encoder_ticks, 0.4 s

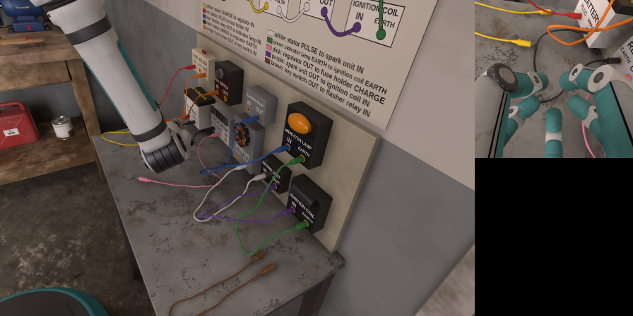R joints 37 55 104 80 63 -32, 589 -122 101, 53 69 -49, 49 -72 -49, 30, tips 0 -23 146, 22 -7 146, 14 19 146, -14 19 147, -22 -7 146. Torso joints 750. Base. Camera 216 -711 553, 59 55 -59, 71 -70 5
2467,2673,3233,2953,2762,1679,30,0,-23,146,22,-7,146,14,19,146,-14,19,147,-22,-7,146,750,0,0,2048

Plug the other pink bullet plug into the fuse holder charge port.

2466,2683,3187,2811,2791,1630,30,0,-22,146,22,-7,146,14,19,146,-14,19,146,-22,-8,146,750,0,0,2048
